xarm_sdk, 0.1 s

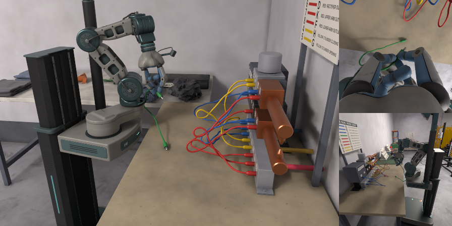R 273 99 231, 20 -8 -98, -35 -94 1, 3, tips 0 -11 159, 21 0 155, 0 11 157, 23 0 98. Base. Camera 758 -962 601, -35 86 -38, 93 36 -2
arm.set_servo_cartesian([273.2, 99.2, 231.1, 179.6, -12.2, -20.3])
arm.set_gripper_position(16)
arm.move_thumb(0.0, -10.6, 158.6)
arm.move_index(20.8, 0.0, 154.9)
arm.move_middle(0.0, 11.4, 156.8)
arm.move_ring(23.4, 0.0, 98.2)
base.move(0.0, 0.0, 0.0)

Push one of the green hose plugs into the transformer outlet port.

arm.set_servo_cartesian([266.2, 145.2, 232.0, 180.1, -12.1, -16.9])
arm.set_gripper_position(0)
arm.move_thumb(0.0, -1.6, 153.8)
arm.move_index(19.3, 0.0, 154.4)
arm.move_middle(0.0, 3.5, 152.7)
arm.move_ring(23.5, 0.0, 99.0)
base.move(-0.1, 0.0, 0.0)
